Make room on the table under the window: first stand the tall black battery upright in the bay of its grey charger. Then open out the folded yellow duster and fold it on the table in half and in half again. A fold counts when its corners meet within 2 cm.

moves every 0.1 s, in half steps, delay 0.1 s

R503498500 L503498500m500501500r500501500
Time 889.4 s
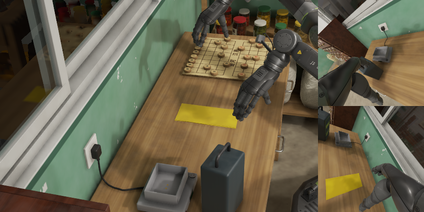C534 R536709660500600500412500453096t515488623i521606624m504606625r487607622l472604602e604682731 L557716559500600500588500547096t515512623i521394624m504394625r487393622l472396602e633693517

L500498494500504500500t500494501i500506501m500506500r500506500l500504502
L495498486500510503500t500489501i500511501m500512500r500512500l500509504
R503496497 L487498476501518504500t500488501i500512501m500512500r500512500l500508504
L482498470500524506500t500487500i500512500m500512500r500512500
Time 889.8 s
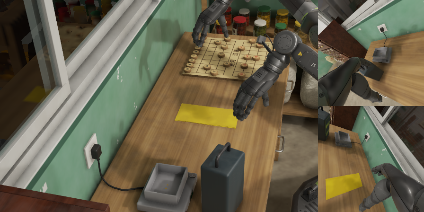C534 R536709660500600500412500453096t515488623i521606624m504606625r487607622l472604602e604682731 L555716556499600500591501541082t515502624i521405626m504404625r488404622l472403606e634694515

L480498465501528507500t500488500i500511500m500512500r500512500l501505503
L477498462501532507500t500488500i500511500m500512500r500512500l501510503
L476500460499534508500t500488500i500511500m500512500r500512500l500508502
L474498459499534508500t500494500i500502500m500501500r500505500l500509501
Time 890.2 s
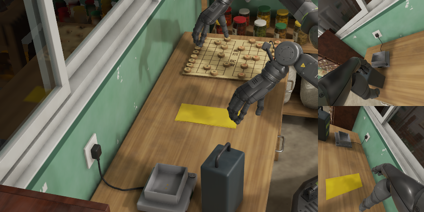C534 R536709660500600500412500453096t515488623i521606624m504606625r487607622l472604602e604682731 L550716549494600501598505519054t515488624i521419626m504419625r488419622l473415610e637699511

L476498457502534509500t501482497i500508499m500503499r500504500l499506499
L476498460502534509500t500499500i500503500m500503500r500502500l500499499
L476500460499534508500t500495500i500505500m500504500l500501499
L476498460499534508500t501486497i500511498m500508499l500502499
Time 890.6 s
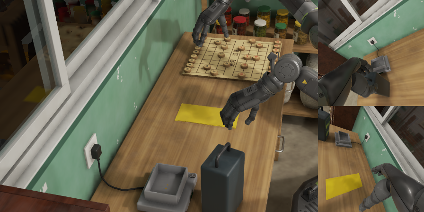C534 R536709660500600500412500453096t515488623i521606624m504606625r487607622l472604602e604682731 L544716541490599503599511495041t515480624i521424625m504423625r488423622l473417610e638703508

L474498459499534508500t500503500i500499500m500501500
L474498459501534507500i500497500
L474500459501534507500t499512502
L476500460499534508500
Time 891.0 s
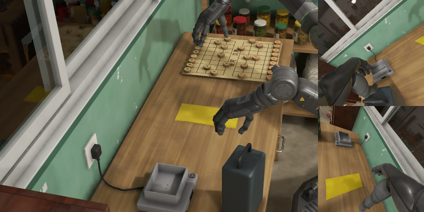C534 R536709660500600500412500453096t515488623i521606624m504606625r487607622l472604602e604682731 L538716532486599507594515471042t515481624i521425625m504424625r488423622l473421609e636706510

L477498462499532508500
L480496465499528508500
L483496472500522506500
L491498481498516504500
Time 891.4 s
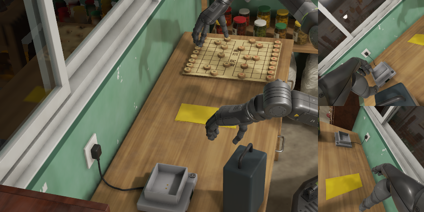C534 R536709660500600500412500453096t515488623i521606624m504606625r487607622l472604602e604682731 L533716525483598510586520452044t515483624i521424625m504424625r488423622l473421609e631703517

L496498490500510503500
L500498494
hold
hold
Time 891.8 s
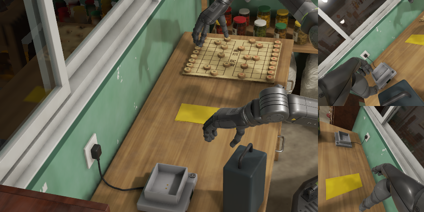C534 R536709660500600500412500453096t515488623i521606624m504606625r487607622l472604602e604682731 L532716524482598511583521449044t515483624i521424625m504424625r488423622l473421609e629702520

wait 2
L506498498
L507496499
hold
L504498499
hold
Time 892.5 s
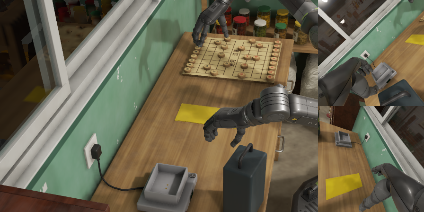C534 R536709660500600500412500453096t515488623i521606624m504606625r487607622l472604602e604682731 L532716523482598511583521449044t515483624i521424625m504424625r488423622l473421609e629702519

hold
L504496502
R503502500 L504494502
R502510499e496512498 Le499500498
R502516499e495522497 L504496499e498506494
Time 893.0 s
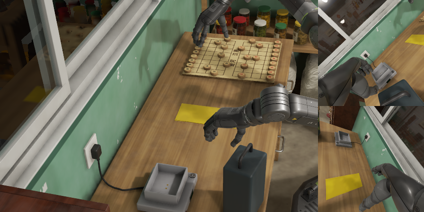C534 R536710660500600500412500453096t515488623i521606624m504606625r487607622l472604602e604683731 L532715524482598511583521449044t515483624i521424625m504424625r488423622l473421609e629702519

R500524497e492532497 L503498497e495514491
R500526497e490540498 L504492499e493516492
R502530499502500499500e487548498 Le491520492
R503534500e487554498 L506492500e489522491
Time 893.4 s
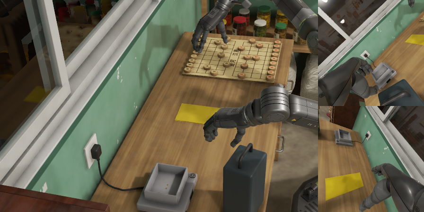C534 R536716659501600500412501453096t515488623i521606624m504606625r487607622l472604602e602692731 L532716524482598511583521449044t515483624i521424625m504424625r488423622l473421609e628706516

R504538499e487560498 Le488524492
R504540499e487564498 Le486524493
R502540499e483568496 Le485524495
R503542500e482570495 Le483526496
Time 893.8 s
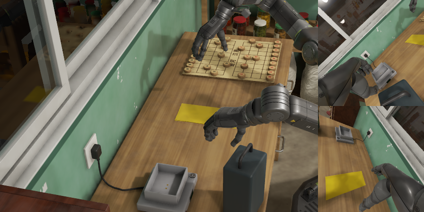C534 R536725659501600500412501453096t515488623i521606624m504606625r487607622l472604602e599705730 L532716523482598511583521449044t515483624i521424625m504424625r488423622l473421609e626711514

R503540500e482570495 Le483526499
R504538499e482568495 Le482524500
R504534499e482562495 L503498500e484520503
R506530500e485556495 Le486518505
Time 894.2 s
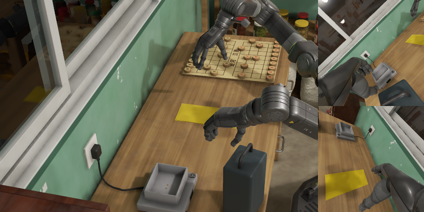C534 R536734659501600500412501453096t515488623i521606624m504606625r487607622l472604602e596721730 L532716524482598511583521449044t515483624i521424625m504424625r488423622l473421609e622716513

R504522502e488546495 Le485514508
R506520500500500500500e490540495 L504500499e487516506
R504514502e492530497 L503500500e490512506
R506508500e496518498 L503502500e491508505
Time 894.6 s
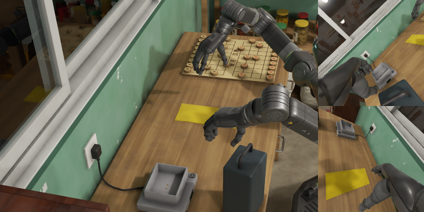C534 R536739659501600500412501453096t515488623i521606624m504606625r487607622l472604602e594730729 L532716523482598511583521449044t515483624i521424625m504424625r488423622l473421609e620719514

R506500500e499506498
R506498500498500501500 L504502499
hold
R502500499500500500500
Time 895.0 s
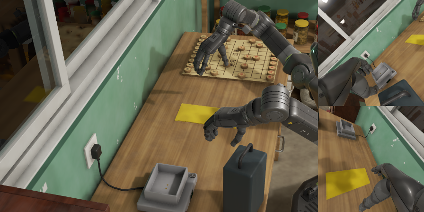C534 R537739660500600499412500453096t515488623i521606624m504606625r487607622l472604602e593732729 L532715524482598511583521449044t515483624i521424625m504424625r488423622l473421609e620719514

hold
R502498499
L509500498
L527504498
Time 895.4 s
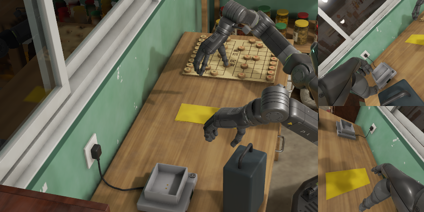C534 R537739660500600500412500453096t515488623i521606624m504606625r487607622l472604602e593731729 L532716524482598511583521449044t515483624i521424625m504424625r488423622l473421609e620720514

L547508493
L565510489
L567514492500500500500
L553522496
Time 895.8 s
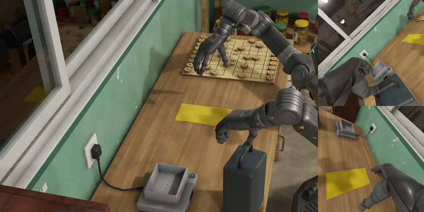C534 R537739659500600500412500453096t515488623i521606624m504606625r487607622l472604602e593731729 L544718522482598511583521449044t515483624i521424625m504424625r488423622l473421609e628728501

L531532496
L514536498
L506536498
L503534497
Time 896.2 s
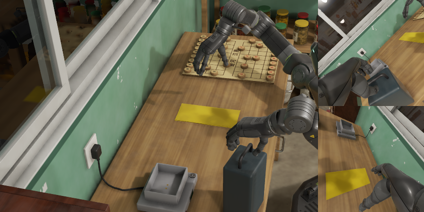C534 R536739660500600500412500453096t515488623i521606624m504606625r487607622l472604602e593731729 L547726522482598510583521449044t515483624i521424625m504424625r488423622l473421609e632735495

L502528499
L503516500
hold
hold
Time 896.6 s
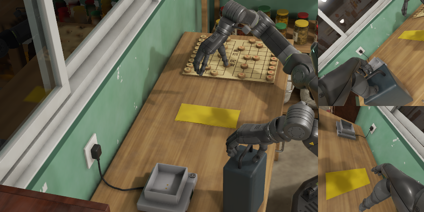C534 R537739660500600500412500453096t515488623i521606624m504606625r487607622l472604602e593731729 L547729522482598511583521449043t515482624i521424625m504424625r488423622l473421609e632738494

Lt500498500m500501500r500501500l500503500
Lt500494500i500504500m500505500r500505500l500507500
Lr500505500
Lt500495500i500504500m500505500r500505500l500506500
Lt500496500i500504500m500505500r500505500l500505500
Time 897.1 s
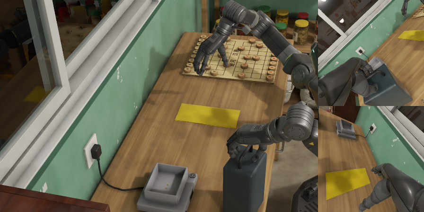C534 R536739660500600500412500453096t515488623i521606624m504606625r487607622l472604602e593731729 L547730522482598511583520449033t515477624i521428625m504429625r488428622l472428609e632738494

Lt500496500i500504500m500505500r500505500l500505500
Lt500496500i500504500m500505500r500505500l500505500
Lt500496500i500504500m500505500r500505500l500505500
Lt500496500i500504500m500505500r500505500l500504500
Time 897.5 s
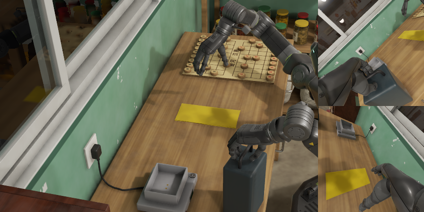C534 R536739660500600500412500453096t515488623i521606624m504606625r487607622l472604602e593731729 L547730522482598511583521449025t515473624i521432625m504434625r488433622l472434609e632738494

Lt500495500i500504500m500505500r500505500l500504500
Lt500496500i500504500m500505500r500505500l500504500
Lt500495500i500504500m500505500r500505500l500504500
Lt500495500i500504500m500505500r500505500l500504500
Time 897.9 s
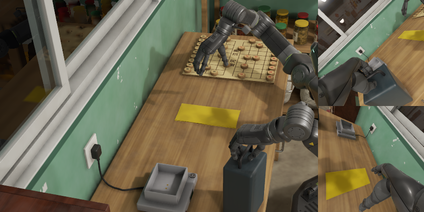C534 R536739660500600500412500453096t515488623i521606624m504606625r487607622l472604602e593731729 L547730522482598511583521449013t515467624i521438625m504441625r488440622l472440609e632738494

Lt500495500i500504500m500505500r500505500l500504500
Lt500495500i500504500m500505500r500505500l500504500
Lt500495500i500504500m500505500r500505500l500504500
Lt500495500i500505500r500504500l501500500
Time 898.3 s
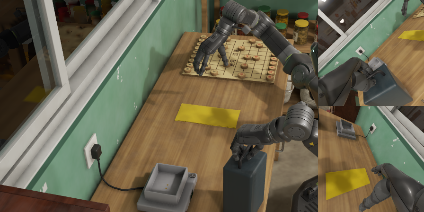C534 R536739660500600500412500453096t515488623i521606624m504606625r487607622l472604602e593731729 L547730522482598511583521449001t515461625i521443625m504447625r488447622l472444609e632738494

Lt500496500i500505500l501499500
Lt500497500i500505500
L502496499t500497499i500501500m500501500
L500492500t501486494i499506497m500505498r500502500
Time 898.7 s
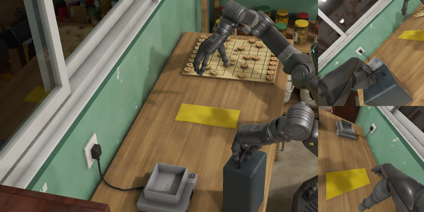C534 R536739660500600500412500453096t515488623i521606624m504606625r487607622l472604602e593731729 L547730522482598511583521449000t515458625i521446626m504449625r488449622l472443609e632738494

L497482503501498502500t502477490i499511495m500507497r500504500l500501500e500486506
L493474504501498504500t502476490i499511495
L483462507502498509500t503473487i499512494m501506496r501505498
L474448510505498512500t504469484i499514493m501506496r501507496l500501500
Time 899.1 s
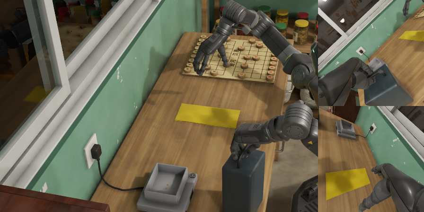C534 R536739659500600500412500453096t515488623i521606624m504606625r487607622l472604602e593731729 L545728522481598511584522450000t515457624i520448625m504452625r487450623l472443609e631736495

L469432514507496517500t504466481i499517492m501507496r501507496l500502500
L469408516507496520500t505463478i500519491m501508495
L461414519508496522500
L449424521511494525500l501502499
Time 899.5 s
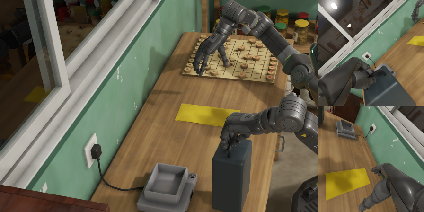C534 R536739659500600500412500453096t515488623i521606624m504606625r487607622l472604602e593731729 L535715525469594516581535453000t517456624i522447625m506454623r487453621l472445609e626730501

L441444520511492525500
L436450521512492526500
L436454521512492529500
L435460523514492531500
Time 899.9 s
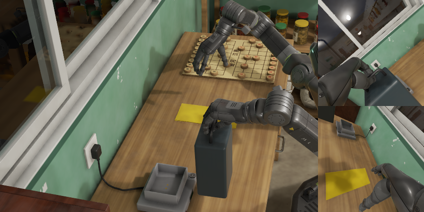C534 R536739659500600500412500453096t515488623i521606624m504606625r487607622l472604602e593731729 L520708530453586522576552461000t518456624i521447625m507454623r487454621l473447608e620729509

L435468523514492531500
L436472524514492531500
L440478523512492529500
L446482521512492526500
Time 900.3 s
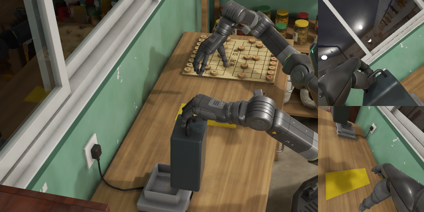C534 R536739659500600500412500453096t515488623i521606624m504606625r487607622l472604602e593731729 L504705535436573526566569471000t518456624i521447625m507454623r487454620l473447608e614732516

L455486518511494525500
L464486516508494522500
L471486512507494517500
L481484511506496513500
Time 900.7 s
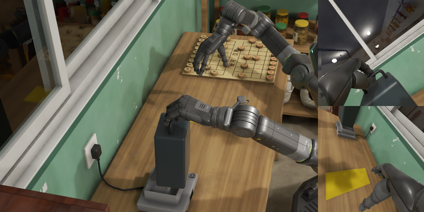C534 R536739659500600500412500453096t515488623i521606624m504606625r487607622l472604602e593731729 L493706538426562528557579478000t518457624i521448625m507455623r488455620l473447608e609735522

L492484507504498510500
L501484504
L507482502501498504500
hold
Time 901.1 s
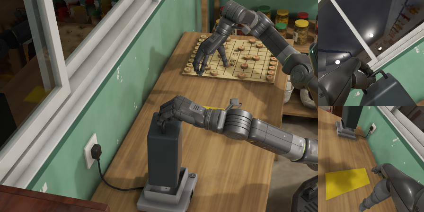C534 R536739659500600500412500453096t515488623i521606624m504606625r487607622l472604602e593731729 L490706539424558528554581480000t518457624i521448625m507455623r488455620l473447608e607736525

hold
L513482499
hold
hold
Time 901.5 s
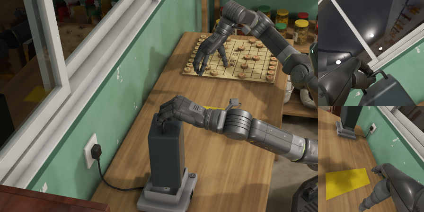C534 R536739659500600500412500453096t515488623i521606624m504606625r487607622l472604602e593731729 L490706539423558528554582480000t518457624i521448625m507455623r488455620l473447608e607736525

L513484502500502503500
L513484502501504504500
L510488502500504506500
L508488501501506507500e499492511
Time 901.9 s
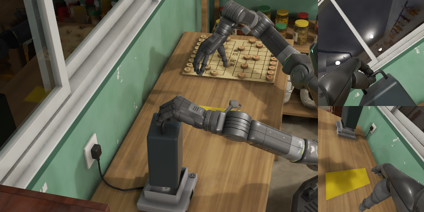C534 R536739659500600500412500453096t515488623i521606624m504606625r487607622l472604602e593731729 L489707539423556530552583479000t518457624i521448625m507455623r488455620l473447608e607736526

L510488502501506507500e498492513
L510488499499506508500e498492515
L511486504499508508500e497484521
L511488504500508506500e497480521
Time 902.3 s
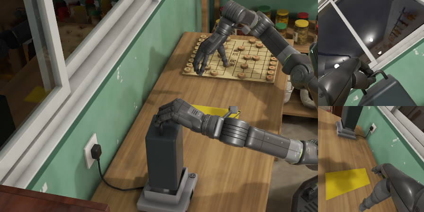C534 R536739659500600500412500453096t515488623i521606624m504606625r487607622l472604602e593731729 L488708540421552534547585476000t518457624i521448625m507455623r488456620l473447608e606736527

L511488504500506506500e499482520
L513484502e499482517
Le502484511
hold
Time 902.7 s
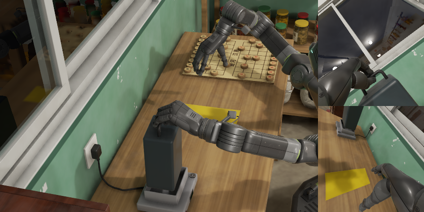C534 R536739659500600500412500453096t515488623i521606624m504606625r487607622l472604602e593731729 L488708540421550536544586475000t518457624i521448625m507455623r488456620l473447608e606735529

hold
hold
hold
L518482500500502500500
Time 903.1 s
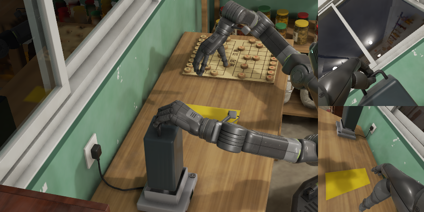C534 R536739659500600500412500453096t515488623i521606624m504606625r487607622l472604602e593731729 L488709540421550536544586475000t518457624i521448625m507455623r488456620l473447608e606735529

L517482498
L517484498498502501500
L518484500498502501500
L520486498
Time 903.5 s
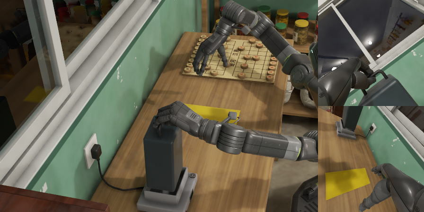C534 R536739659500600500412500453096t515488623i521606624m504606625r487607622l472604602e593731729 L488709539422550537544586474000t518457624i521448625m507455623r488456620l473447608e606733531

L518488500500502500500
L517490498
L517490501498502501500
L518490503498502501500e505504493
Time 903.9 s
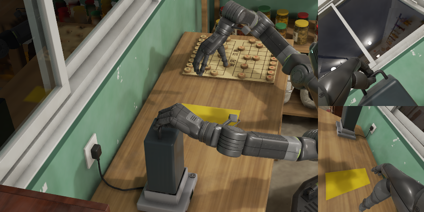C534 R536739659500600500412500453096t515488623i521606624m504606625r487607622l472604602e593731729 L488710538422550538543586474000t518457624i521448625m507455623r488456620l473447608e606732531

L518494503e504510486
L516496500e504510489
L514496498m498505497e503504495
L511498498e503502497
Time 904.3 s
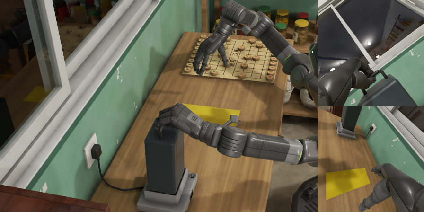C534 R536739660500600500412500453096t515488623i521606624m504606625r487607622l472604602e593731729 L489711539422550538543586473000t518456624i521448625m506455623r488455620l473447608e606735528

L512498495t503464479r501502499
Lr501503499
hold
Li498520490m501505497
hold
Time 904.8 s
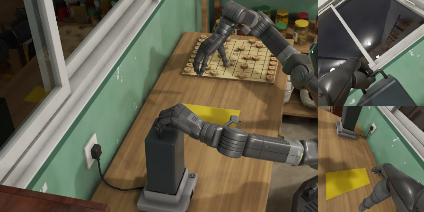C534 R536739660500600500412500453096t515488623i521606624m504606625r487607622l472604602e593731729 L489711539422550538543586473000t517455623i522447625m504456622r488455620l473447608e606735527

L510494496
L510492496t503465480e499488511
L510488496e499484517
L511486498500500500500e499484517
L511484501e499484517
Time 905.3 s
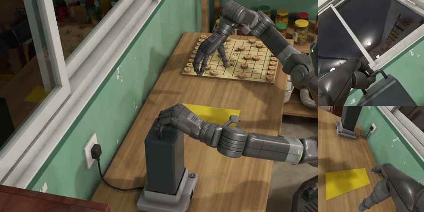C534 R536739659500600500412500453096t515488623i521606624m504606625r487607622l472604602e593731729 L489711539422550538543586473000t517456624i522447625m504456622r488456620l473447608e606733529

L513482502e497482518
L514480504e499480523
L517478507e498476528
L518478508e497480521
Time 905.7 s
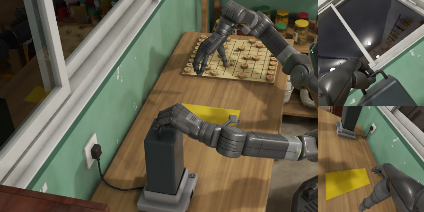C534 R536739659500600500412500453096t515488623i521606624m504606625r487607622l472604602e593731729 L488710538422551538543586474000t517457624i522448625m504457622r488457620l473447608e606730532

L518480511e496490511
Le497496505
L518480505e498490507
Le500488506
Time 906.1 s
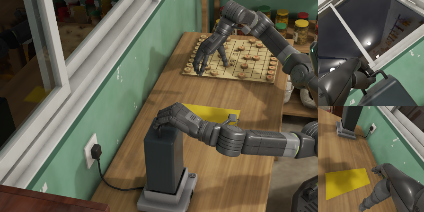C534 R536739660500600500412500453096t515488623i521606624m504606625r487607622l472604602e593731729 L488710540423551538543586473000t517457624i522448625m504457622r488457620l473447608e605730534

hold
hold
hold
hold
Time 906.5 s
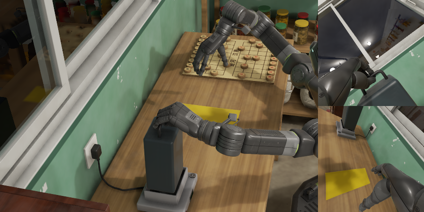C534 R536739660500600500412500453096t515488623i521606624m504606625r487607622l472604602e593731729 L488710540423551538543586473000t517457624i522448625m504457622r488457620l473447608e606729534

L518482503
L520482504e493516498
L520482504498502501500e497522497
L520482504e499516496
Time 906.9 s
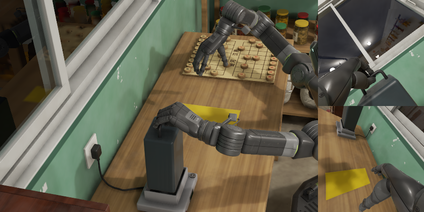C534 R536739660500600500412500453096t515488623i521606624m504606625r487607622l472604602e593731729 L488710540423550539543586473000t517457624i522448625m504457622r488457620l473447608e605732534

Le502506493
L521476506e506504498
L522478507e503506500
L521484506e502508499
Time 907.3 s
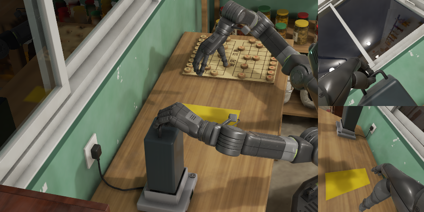C534 R536739659500600500412500453096t515488623i521606624m504606625r487607622l472604602e594731729 L489710540423550539543586473000t517457624i522448625m504457622r488457620l473447608e604735533

L517494504e500512494
L514494501e502506496
L515486502e503500497
L517486504e503498497
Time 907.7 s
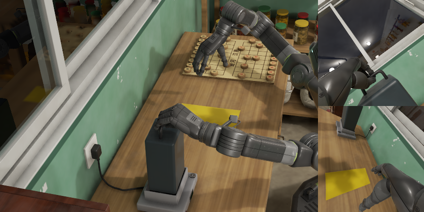C534 R536739659500600500412500453096t515488623i521606624m504606625r487607622l472604602e593731729 L489712541423551539543586473000t517457624i522448625m504457622r488457620l473447608e604739531

L517490504e503502497
L515492502e503502497
Le503496500
hold
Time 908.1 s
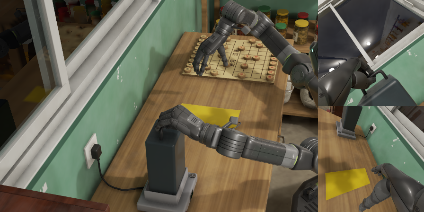C534 R536739659500600500412500453096t515488623i521606624m504606625r487607622l472604602e593731729 L489714541423551539543586473000t517457624i522448625m504457622r488457620l473447608e604742530

hold
hold
L515488502
L513498502e503504497
